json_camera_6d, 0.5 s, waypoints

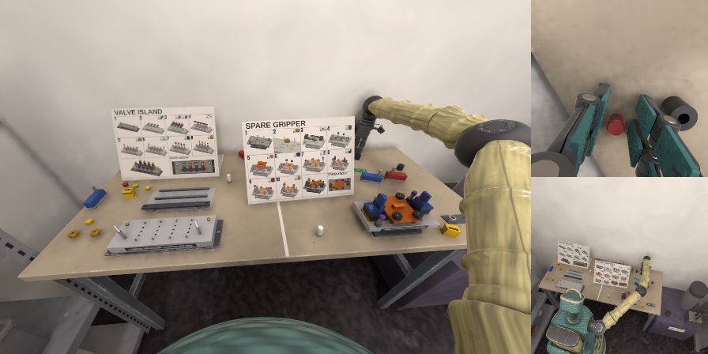R 490 -144 949, 0 78 63, -58 51 -63, 31. Base. Camera 502, 0 -78 -63
{"arm": {"position": [0.490, -0.144, 0.949], "rotation": [0.812, 0.368, -0.453, -0.584, 0.510, -0.632], "gripper": 0.031}, "base": [0.000, 0.000, 0.000]}

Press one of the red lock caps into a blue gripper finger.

{"arm": {"position": [0.489, -0.143, 0.949], "rotation": [0.812, 0.369, -0.453, -0.584, 0.511, -0.631], "gripper": 0.000}, "base": [0.000, 0.000, 0.000]}
